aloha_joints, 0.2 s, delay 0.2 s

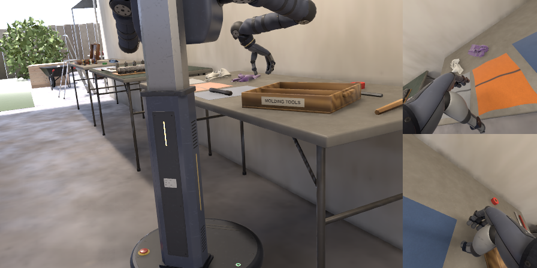R joints 70 35 -92 107 43 -107 130, 505 -189 898, 0 0 -100, 53 -85 0, 40, tips 14 20 125, 21 74 125, 4 74 126, -13 75 122, -28 77 109. L joints 52 28 -5 68 45 -90 -31, 671 350 1022, 0 0 -100, -86 50 0, 96, tips 15 12 123, 21 -106 124, 4 -106 125, -13 -107 122, -28 -104 102. Torso joints 737. Base. Camera -1280 -552 1086, 90 35 -25, 34 -94 -8
[0.916, 0.482, -0.088, 1.193, 0.791, -1.566, -0.539, 1.00, 0.015, 0.012, 0.123, 0.021, -0.106, 0.124, 0.004, -0.106, 0.125, -0.013, -0.107, 0.122, -0.028, -0.104, 0.102, 1.223, 0.611, -1.602, 1.873, 0.744, -1.868, 2.260, 0.41, 0.014, 0.020, 0.125, 0.021, 0.074, 0.125, 0.004, 0.074, 0.126, -0.013, 0.075, 0.122, -0.028, 0.077, 0.109, 0.737, 0.000, 0.000, 0.000]

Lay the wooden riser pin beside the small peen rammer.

[0.917, 0.482, -0.089, 1.193, 0.790, -1.566, -0.539, 1.00, 0.015, 0.012, 0.123, 0.021, -0.106, 0.124, 0.004, -0.106, 0.125, -0.013, -0.107, 0.122, -0.028, -0.104, 0.102, 1.237, 0.833, -1.579, 1.938, 0.760, -1.827, 2.220, 0.43, 0.015, 0.019, 0.125, 0.021, 0.074, 0.125, 0.004, 0.075, 0.126, -0.013, 0.075, 0.122, -0.028, 0.077, 0.109, 0.736, 0.000, 0.000, 0.001]
